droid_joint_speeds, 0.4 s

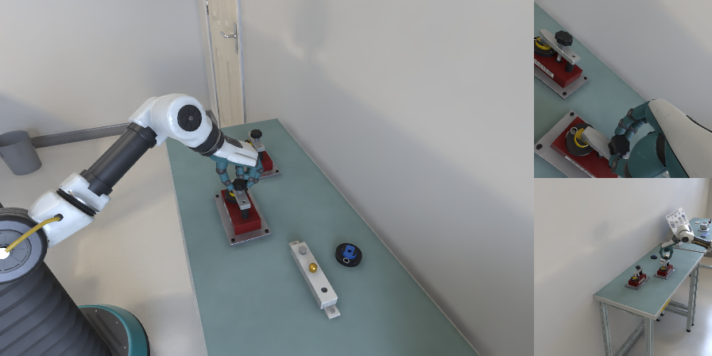R joints 17 28 96 13 -79 26, 515 -427 119, 1 1 -100, 91 -41 0, 26, tips 15 26 124, 24 67 125, 6 67 125, -9 40 58, -21 40 53. Torso joints 444. Base. Camera 147 -814 548, 61 50 -62, 64 -77 0

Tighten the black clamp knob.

[0.46, -0.51, -0.67, -1.27, -0.63, 1.51, 0.88, 0.000, 0.000, 0.000, 0.000, 0.000, 0.000, 0.000, 0.000, 0.000, -0.001, 0.002, -0.004, -0.001, 0.002, -0.002, 0.000, 0.000, 0.000, 0.000]
